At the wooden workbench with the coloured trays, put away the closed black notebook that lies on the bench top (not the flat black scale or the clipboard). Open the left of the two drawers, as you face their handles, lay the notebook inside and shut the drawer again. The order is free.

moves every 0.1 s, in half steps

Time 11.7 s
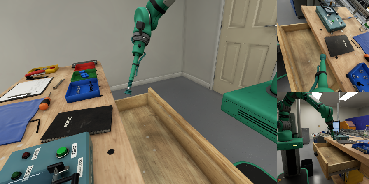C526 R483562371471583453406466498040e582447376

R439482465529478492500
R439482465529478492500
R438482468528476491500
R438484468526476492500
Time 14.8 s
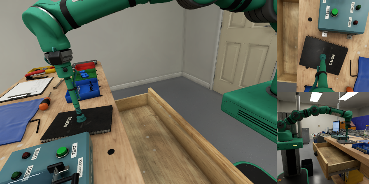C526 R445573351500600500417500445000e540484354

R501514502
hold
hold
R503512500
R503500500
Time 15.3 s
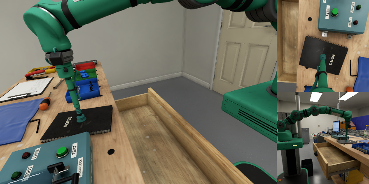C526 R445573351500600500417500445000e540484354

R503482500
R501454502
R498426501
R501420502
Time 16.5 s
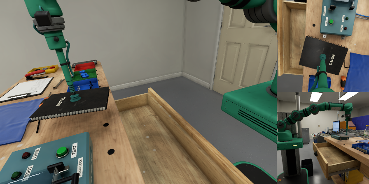C526 R445553351500600500417500445000e541480354

hold
R498498501
hold
hold
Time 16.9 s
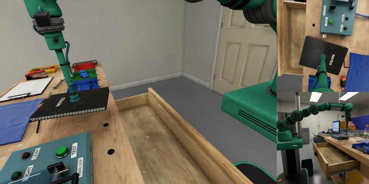C526 R445553351500600500417500445000e541481354

hold
R512496506500506500500
R525498514500516500500
R537496521498526501500
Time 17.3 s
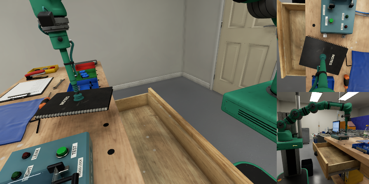C526 R448553353500600500412500452000e544476354

R546496527500532500500
R552494529500534500500
R553496531500536500500
R555496533499538498500
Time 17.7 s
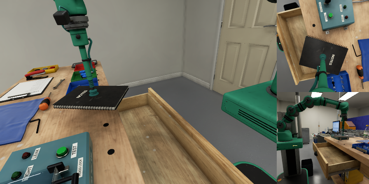C526 R460553359499600500402499478000e554463357

R553496531500538497500
R553496531502536499500
R555498530500536500500
R555498530499536498500
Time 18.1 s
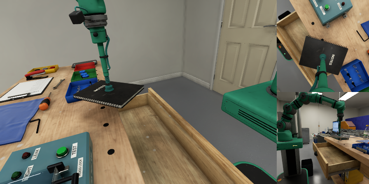C526 R472553366499600500400499507000e564454360

R553500531499538498500
R552506529502538499500
R553510531502536499500
R549516529499536498500
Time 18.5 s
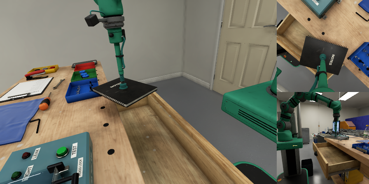C526 R483555372500600500406500535000e573448362

R546522527499538498500
R544532525502538499500
R540540523502536499500
R534550520500536500500
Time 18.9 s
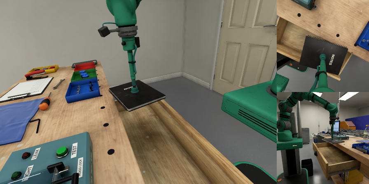C526 R493564378500600500421500561000e578446364

R529562517500532500500
R521582512500520500500
R516598509500508500500e471526511
R509606506e461536508
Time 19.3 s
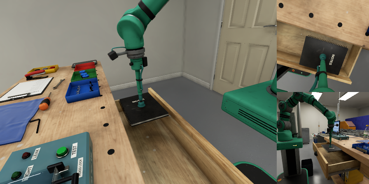C526 R497584380501600500429501571000e575451366

R501604502e459544507
R500600500e459546507
R500588500
R501568502
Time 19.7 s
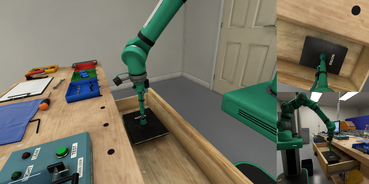C526 R497606380501600500429501571000e565461368

R501548502
R498534501
R500530500500500500530
R503518500
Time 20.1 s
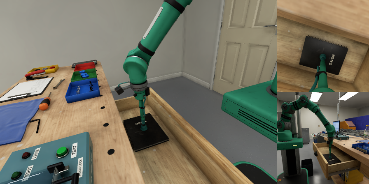C526 R497612380500600500429500571000e561466369

hold
R503510500500500500500
hold
hold
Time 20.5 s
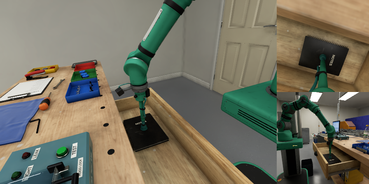C526 R497614380500600500429500571040e561467369

hold
hold
R501478502
R501454502498500504500
R500434500492502513500
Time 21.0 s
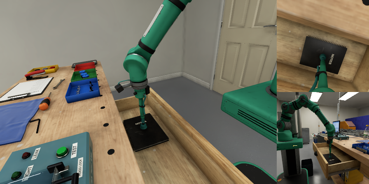C526 R497609380499600500429500571040e564463368

R502426499488506521500
R506424501482508527500
R508426501479508529500
R515432507481508528500
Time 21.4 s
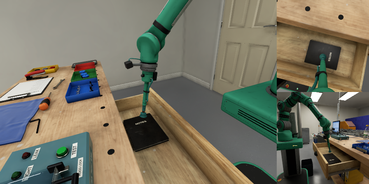C526 R498593380479597488434495575040e580451371

R520438511482508527500
R529446514482508527500
R537454518482506527500
R547462521482506527500
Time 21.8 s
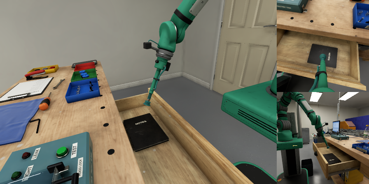C526 R504581384458588477440492579040e598446372

R552472525483508529500
R554480525482508530500
R558488528482506530500
R559496529482506530500
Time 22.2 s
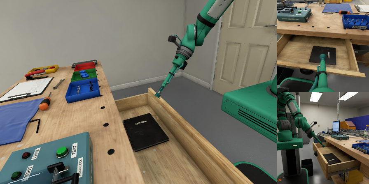C526 R516577389438572469447491584040e612449372

R559500529482508530500
R559506529482508530500
R558516528482508530500
R554528525482508530500
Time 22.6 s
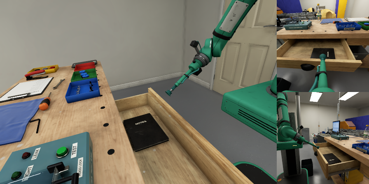C526 R529578396422551464454492589040e615457380

R547540521482508530500
R534550518483508529500
R521550510486506525500
R510546503488506521500
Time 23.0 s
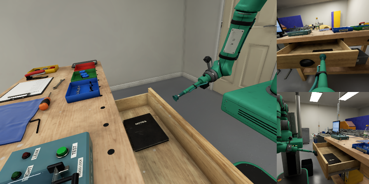C526 R537589400411528463460495592040e615476398

R506542501489506520500
R503538500491506519500
R497534500491506516500
R496532498492506513500
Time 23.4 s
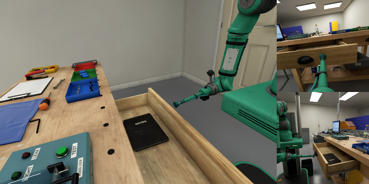C526 R537598400407512465464497593040e614495408

R495530496492506513500
R480526492492506513500
R455524485494504509500e454548518
R445516480496502505500e441526520
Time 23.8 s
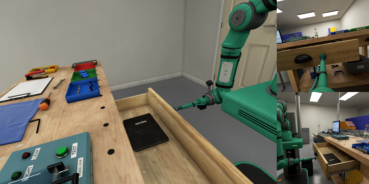C526 R532604398406501467467500594040e608508412

R449506482e446510511
R451498483
R446498482
R430498476
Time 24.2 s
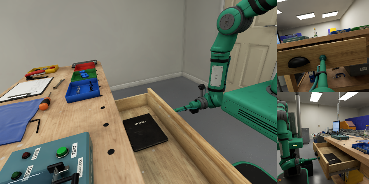C526 R520605395405500468468500595040e597509411

R408498469
R398498466
R397498465
R397498465
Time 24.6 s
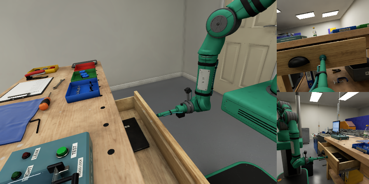C526 R499605388405500468468500595040e582510403

R397498465
R395498466
R394498464
R400496465
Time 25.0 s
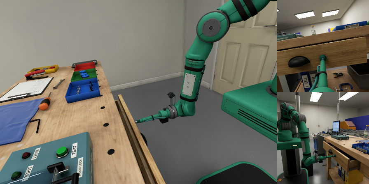C526 R477605380405500468468500595040e568512393

R408496469
R424496475
R443496481
R461494486
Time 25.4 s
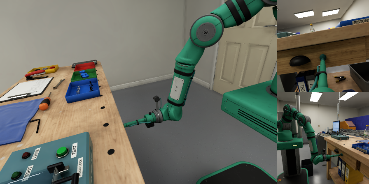C526 R460605374405500467467500595040e560514387

R469496490
R478496493
hold
hold
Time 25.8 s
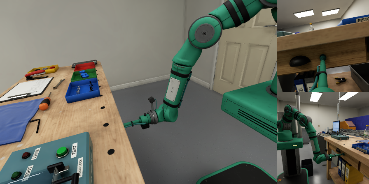C526 R456605373405500468468500595040e558515385

Re487492502
hold
hold
hold
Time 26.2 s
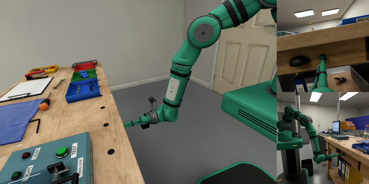C526 R456605373405500468468500595040e558514385

R518496505
R541496513
R567498522
R583498528
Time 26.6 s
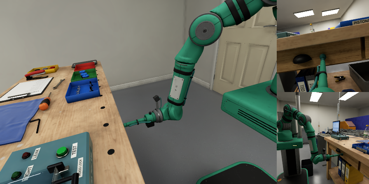C526 R464605375405500468468500595040e561512388

R588498529
R586496528
R569498522
R549498514
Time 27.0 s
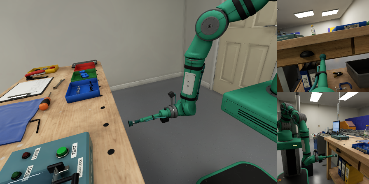C526 R482605381405501468468500595040e570510396

R530498508
R519498506
R510498503
hold
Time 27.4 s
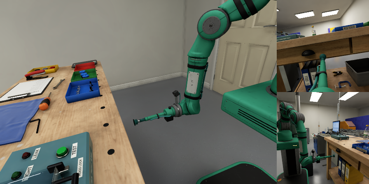C526 R486605383405500468468500595040e572510398

hold
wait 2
R502496499
hold
hold
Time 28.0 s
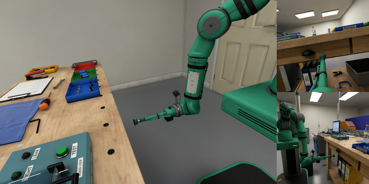C526 R486605383405500468468500595040e572510398

hold
hold
hold
hold
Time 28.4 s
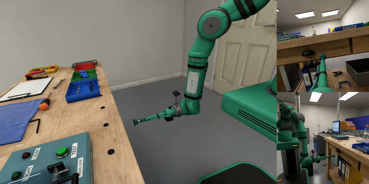C526 R486605383405500468468500595040e572510398

hold
hold
